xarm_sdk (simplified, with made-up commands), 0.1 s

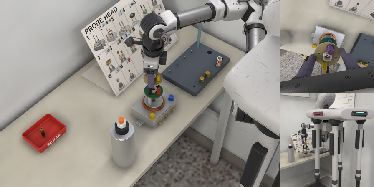R 602 47 191, 0 0 -100, 59 -81 0, 66. Base. Camera -97 766 1258, 48 -45 -76, -70 -72 -1
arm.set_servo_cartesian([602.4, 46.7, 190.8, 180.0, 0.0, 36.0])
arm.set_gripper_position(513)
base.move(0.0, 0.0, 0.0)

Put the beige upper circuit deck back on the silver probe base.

arm.set_servo_cartesian([603.1, 44.6, 190.8, 180.0, -0.1, 36.0])
arm.set_gripper_position(459)
base.move(0.1, 0.0, 0.0)
